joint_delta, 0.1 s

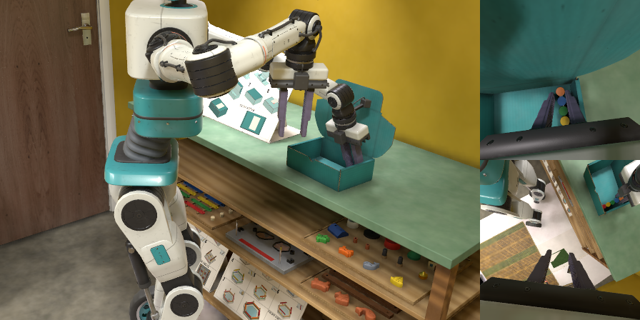R joints 120 76 -103 123 109 -96 -42, 346 -306 260, 0 9 -100, 100 1 0, 43. L joints 74 -11 -93 41 59 -74 92, 611 -33 31, 32 13 -94, 54 -84 7, 28. Torso joints 375. Base. Camera 85 -1538 722, 10 91 -40, 99 -9 4

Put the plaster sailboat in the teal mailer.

R499500500501499501500500 L509505499511507493503500 B500500500
